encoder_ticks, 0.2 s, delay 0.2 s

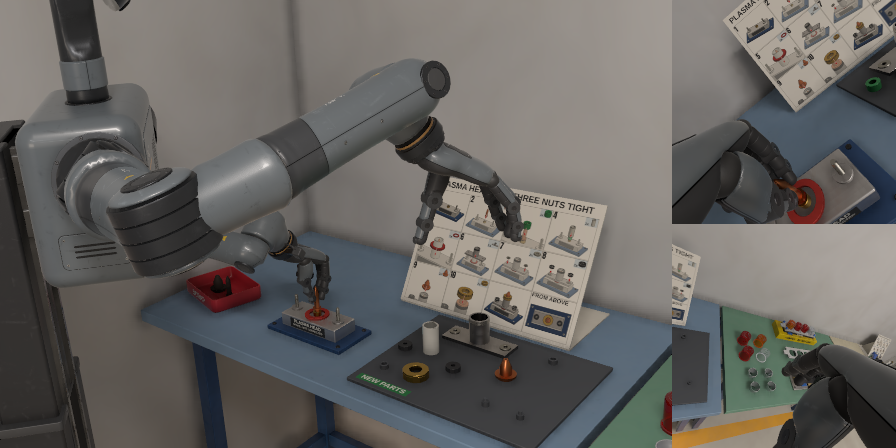R joints 49 92 -32 109 -99 71 -145, 543 -269 439, 0 0 -100, 100 0 0, 96, tips 17 -13 122, 29 106 123, 6 107 125, -18 107 121. L joints -23 42 -25 121 -13 -69 82, 401 336 83, 3 1 -100, -78 -63 -3, 2, tips 16 -37 123, 24 -57 125, 6 -54 124, -14 -43 56. Torso joints 817. Camera 230 -1270 853, 13 93 -35, 98 -16 -7
2610,3090,1684,3293,922,2852,396,96,17,-13,122,29,106,123,6,107,125,-18,107,121,1787,2531,1769,3424,1901,1261,2975,2,16,-37,123,24,-57,125,6,-54,124,-14,-43,56,817

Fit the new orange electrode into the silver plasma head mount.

2610,3090,1683,3293,922,2851,395,96,17,-13,122,29,106,124,6,107,125,-18,107,121,1788,2526,1765,3411,1895,1270,2979,0,19,-47,120,23,-49,122,6,-52,124,-13,-42,57,817
